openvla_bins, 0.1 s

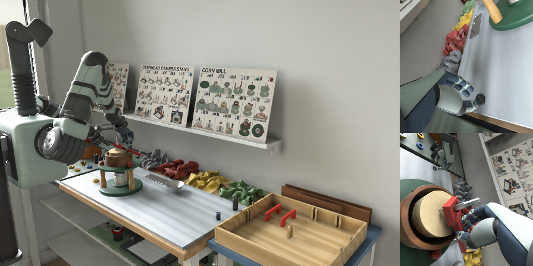R -325 66 1538, 19 96 23, 13 -26 96, 8, tips 12 30 103, 20 50 105, 5 49 104, -8 36 47. L -489 158 1847, 2 97 25, -100 3 -3, 16, tips 13 -25 105, 20 -54 106, 5 -53 106, -8 -34 56. Base. Camera 657, -1 -97 -25

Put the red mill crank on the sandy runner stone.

128 128 128 129 129 124 0 128 128 128 128 128 128 128 128 128 128 128 128 128 128 128 128 128 128 51 128 128 128 128 128 128 128 128 128 128 128 128 128 128 128
